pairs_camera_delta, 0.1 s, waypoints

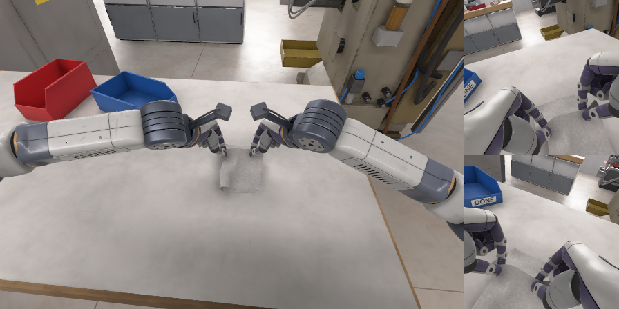R 56 -8 584, -41 62 67, 2 -73 68, 0, tips 18 40 122, 17 54 123, 7 45 63, -10 43 56, -22 42 51. L -24 -7 587, 41 62 67, -1 73 -68, 0, tips 18 -41 122, 17 -54 123, 6 -45 63, -10 -43 56, -22 -42 51. Base. Camera 488, 0 -68 -73

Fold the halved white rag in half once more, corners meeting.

R: position x=+0 y=-36 z=-40 rotation rx=-0.1 ry=+0.1 rz=-0.1 thumb thumb_x=+3 thumb_y=+33 thumb_z=-18 index index_x=+7 index_y=-31 index_z=-18 middle middle_x=+0 middle_y=-1 middle_z=+1 ring ring_x=+0 ring_y=+0 ring_z=+0 little little_x=+0 little_y=+0 little_z=+0 | L: position x=+0 y=-35 z=-41 rotation rx=-0.1 ry=+0.0 rz=+0.1 grip=+1 thumb thumb_x=+2 thumb_y=-30 thumb_z=-16 index index_x=+7 index_y=+29 index_z=-17 middle middle_x=+0 middle_y=+0 middle_z=+0 ring ring_x=+0 ring_y=+0 ring_z=+0 little little_x=+0 little_y=+0 little_z=+0 | base forward=+0 left=+0 turn_left=+0.0
